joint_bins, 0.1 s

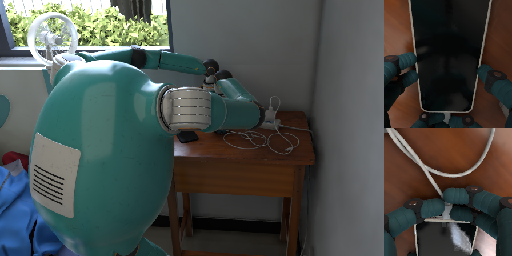R joints 81 23 -51 69 -121 95 72, 550 -34 744, -2 0 -100, -95 32 2, 1, tips 0 -12 128, 12 3 129, -12 9 131. L joints 99 29 -82 60 -93 77 26, 589 49 761, 0 1 -100, 89 -45 -1, 69, tips 0 43 145, 12 -43 146, -12 -43 146. Torso joints 421. Base. Camera -654 -791 1585, 69 53 -50, 58 -81 -5

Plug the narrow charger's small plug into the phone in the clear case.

126 129 130 132 126 129 140 0 128 128 128 128 128 128 128 128 128 128 128 128 128 128 128 128 109 128 128 128 128 128 128 128 128 128 128 128 128 128
